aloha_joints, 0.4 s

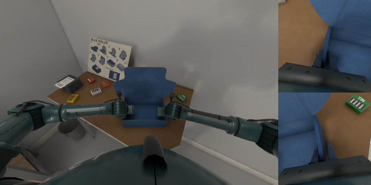R joints 54 34 -87 103 25 -70 74, 488 -106 26, 54 3 -84, 9 -100 2, 20. L joints 53 37 -86 109 23 -78 84, 468 132 37, 53 6 -84, 10 -100 -1, 17. Torso joints 494. Base. Camera 106 9 574, 70 7 -71, 10 -99 0
[0.920, 0.640, -1.499, 1.896, 0.407, -1.362, 1.470, 0.16, 0.936, 0.590, -1.515, 1.793, 0.429, -1.222, 1.295, 0.18, 0.494, 0.000, 0.000, 0.000]

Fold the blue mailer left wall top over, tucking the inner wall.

[0.923, 0.639, -1.513, 1.888, 0.392, -1.360, 1.483, 0.00, 0.922, 0.584, -1.525, 1.766, 0.394, -1.199, 1.306, 0.18, 0.493, 0.000, 0.000, 0.000]
